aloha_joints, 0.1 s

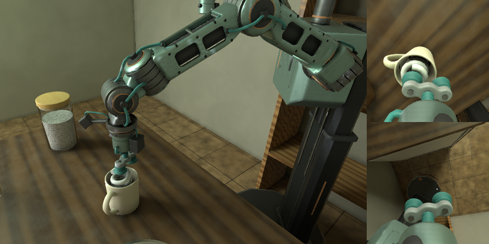R joints 146 -2 67 85 59 -58 141, 452 63 1268, 0 12 -99, 70 -71 -8, 40. L joints 124 22 -12 67 4 -54 136, 623 505 1021, 0 1 -100, -28 -96 0, 40. Torso joints 725. Camera 457 993 1443, 5 -86 -50, -100 -8 4
[2.164, 0.378, -0.204, 1.175, 0.068, -0.940, 2.379, 1.00, 2.556, -0.039, 1.165, 1.475, 1.023, -1.019, 2.458, 1.00, 0.725]

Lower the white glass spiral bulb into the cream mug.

[2.164, 0.381, -0.201, 1.171, 0.066, -0.946, 2.379, 1.00, 2.555, -0.039, 1.164, 1.474, 1.023, -1.019, 2.457, 1.00, 0.725]
